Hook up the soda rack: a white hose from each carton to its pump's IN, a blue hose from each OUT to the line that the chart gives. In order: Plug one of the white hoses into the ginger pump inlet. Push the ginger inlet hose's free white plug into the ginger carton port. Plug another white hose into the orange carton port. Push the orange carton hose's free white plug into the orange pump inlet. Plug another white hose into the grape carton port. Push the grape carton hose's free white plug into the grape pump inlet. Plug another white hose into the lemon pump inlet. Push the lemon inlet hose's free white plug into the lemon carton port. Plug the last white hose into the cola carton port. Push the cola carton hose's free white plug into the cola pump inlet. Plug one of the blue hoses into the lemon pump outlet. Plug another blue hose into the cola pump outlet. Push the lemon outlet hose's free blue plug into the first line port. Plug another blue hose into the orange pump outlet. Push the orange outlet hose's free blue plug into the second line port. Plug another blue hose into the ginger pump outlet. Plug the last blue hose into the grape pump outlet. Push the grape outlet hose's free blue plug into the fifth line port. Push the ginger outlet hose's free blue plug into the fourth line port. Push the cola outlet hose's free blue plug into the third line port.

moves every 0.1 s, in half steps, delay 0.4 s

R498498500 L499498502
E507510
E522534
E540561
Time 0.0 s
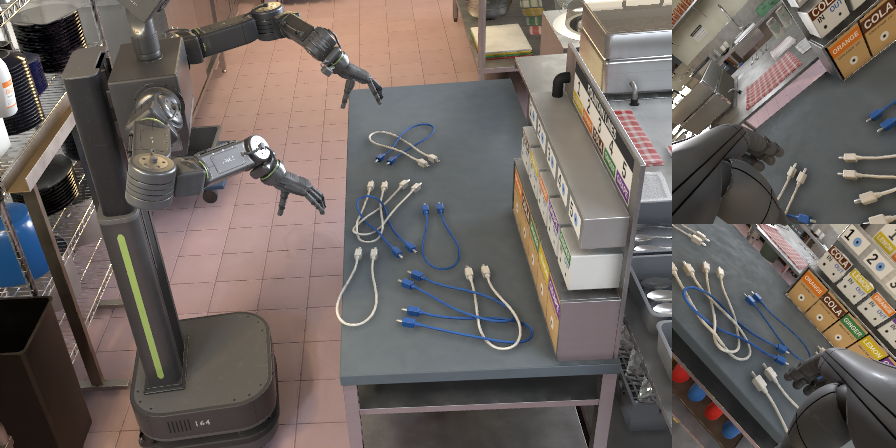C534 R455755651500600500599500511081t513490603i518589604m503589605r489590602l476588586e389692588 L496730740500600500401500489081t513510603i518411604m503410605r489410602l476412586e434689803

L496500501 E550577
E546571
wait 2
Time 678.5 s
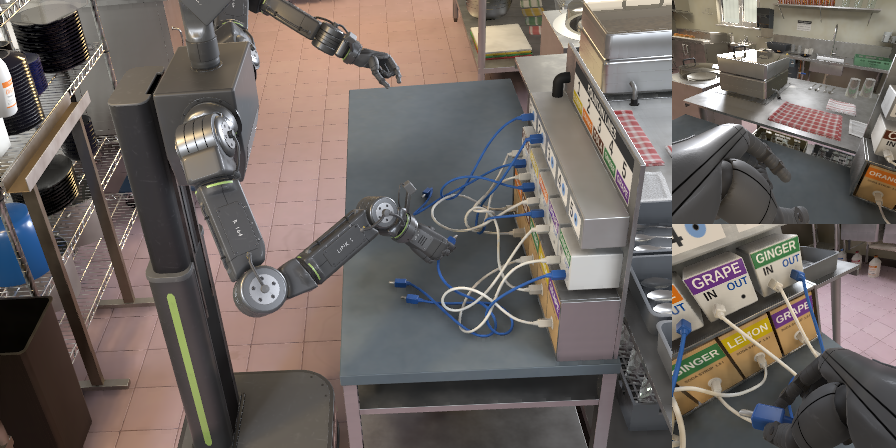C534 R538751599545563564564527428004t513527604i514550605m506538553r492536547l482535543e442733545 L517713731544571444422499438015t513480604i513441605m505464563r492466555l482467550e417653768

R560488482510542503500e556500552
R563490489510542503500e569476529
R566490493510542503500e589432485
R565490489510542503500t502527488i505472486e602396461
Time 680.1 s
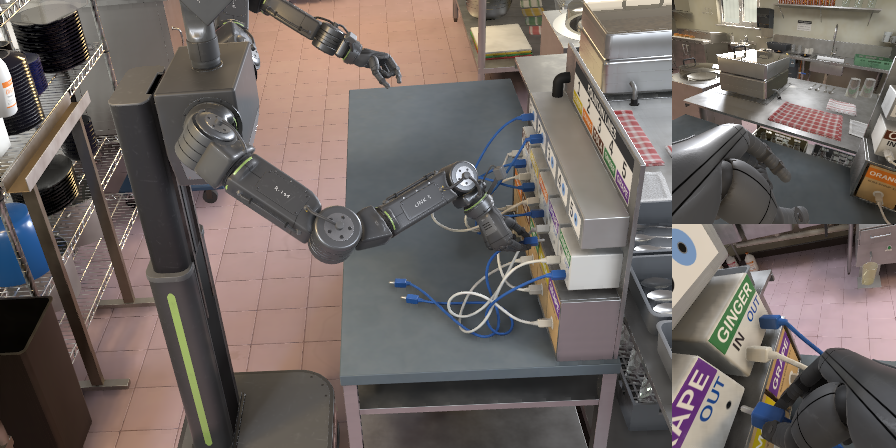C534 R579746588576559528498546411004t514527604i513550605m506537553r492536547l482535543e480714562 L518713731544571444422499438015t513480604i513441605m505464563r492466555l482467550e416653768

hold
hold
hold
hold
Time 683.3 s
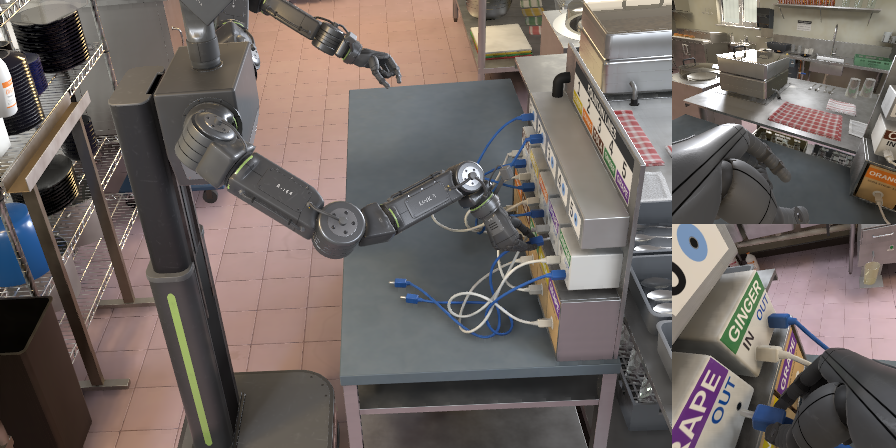C534 R581746588576559528498545411004t511527604i513550605m506537553r492536547l482535543e481714564 L517713731544571444422499438015t513480604i513441605m505464563r492466555l482467550e416652768

hold
hold
hold
hold
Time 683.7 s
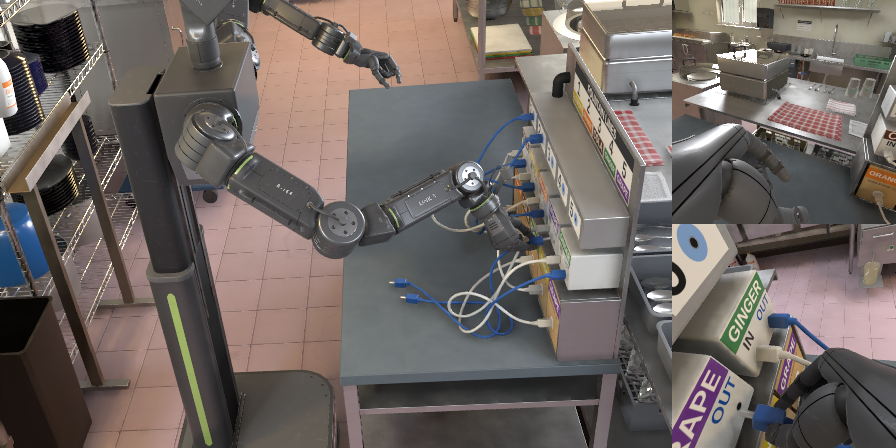C534 R581746588576559528498545411004t510527604i513550605m506537553r492536547l482535543e481714564 L517713731544571444422499438015t513480604i513441605m505464563r492466555l482467550e416652768

hold
hold
hold
hold
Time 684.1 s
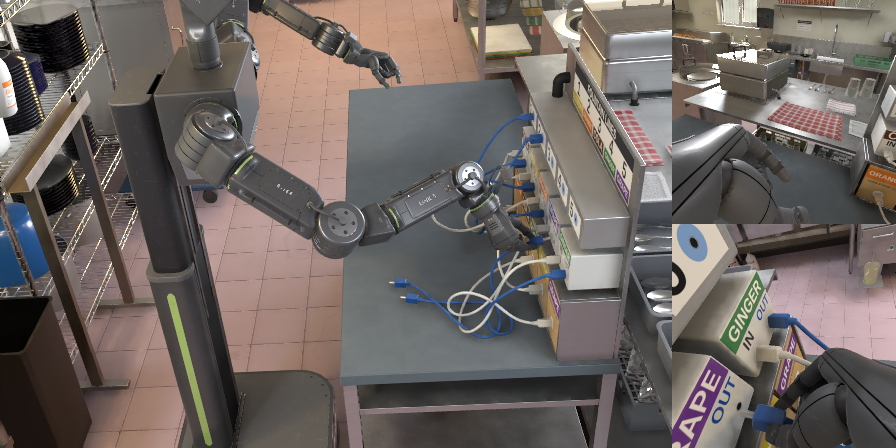C534 R581746588576559528498545411004t510527604i513550605m506537553r492536547l482535543e481714564 L517713731544571444422499438015t513480604i513441605m505464563r492466555l482467550e416652768

hold
hold
hold
hold
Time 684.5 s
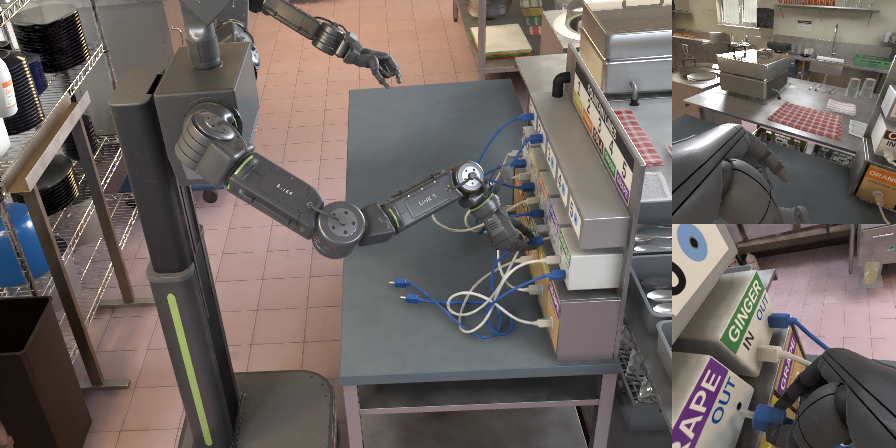C534 R581746588576559528498545411004t510527604i513550605m506537553r492536547l482535543e481714564 L517713731544571444422499438015t513480604i513441605m505464563r492466555l482467550e416652768

hold
hold
hold
hold
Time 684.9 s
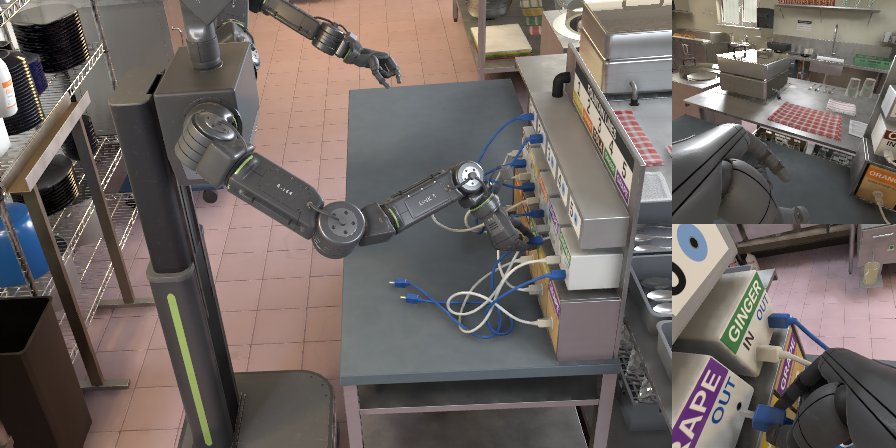C534 R581746588576559528498545411004t509527604i513550605m506537553r492536547l482535543e481714564 L517713731544571444422499438015t513480604i513441605m505464563r492466555l482467550e416652768

hold
Rt507527489i506472485
hold
hold
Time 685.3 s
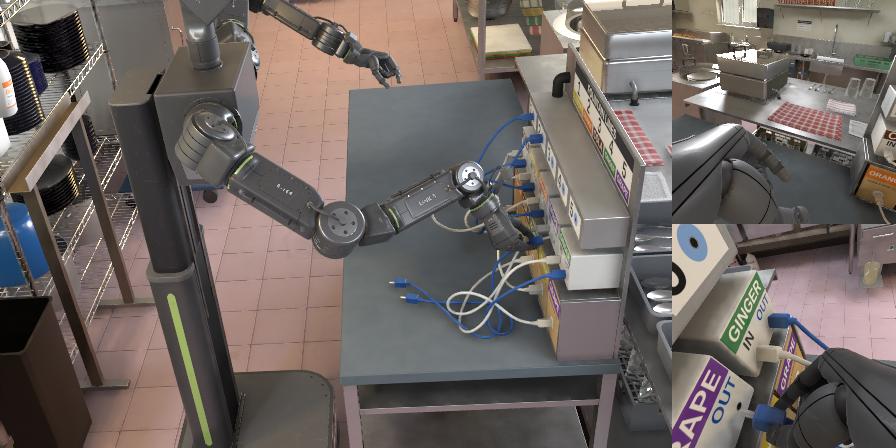C534 R581746588576559528498545411004t509527604i513550605m506537553r492536547l482535543e481714564 L517713731544571444422499438015t513480604i513441605m505464563r492466555l482467550e416653768

hold
R498500496500500502500
R499502494
R503502492500498504500
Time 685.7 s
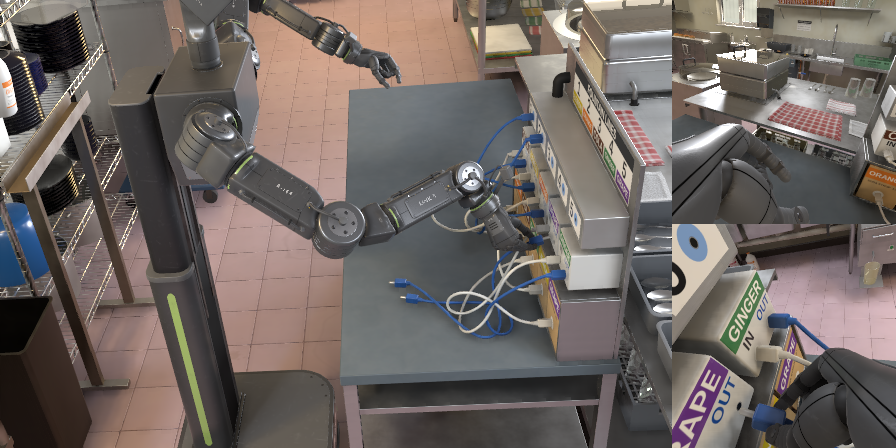C534 R581746588576559528498545411004t510526604i513550605m506537553r492536547l482535543e481714564 L517713731544571444422499438015t513480604i513441605m505464563r492466555l482467550e416653768

R503502492501498506500
hold
R499500494
hold
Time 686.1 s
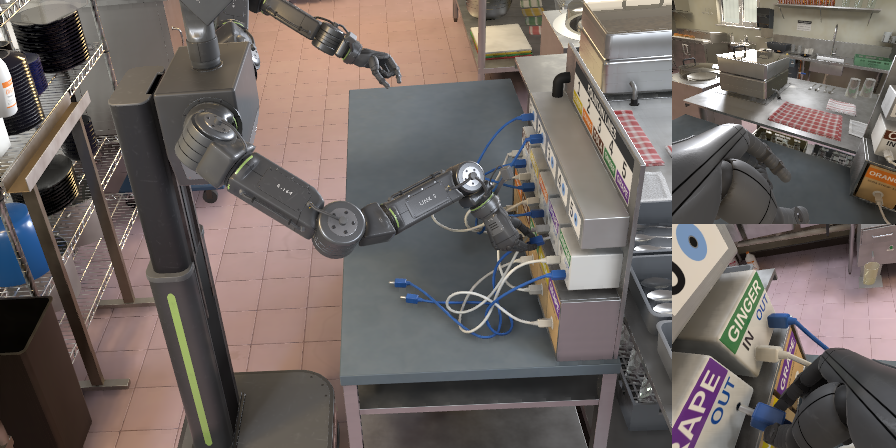C534 R581746588575559528498545411005t511526605i513549605m506537553r492536547l482535543e481714564 L517713731544571444422499438015t513480604i513441605m505464563r492466555l482467550e416652768

hold
hold
hold
Rt503529488
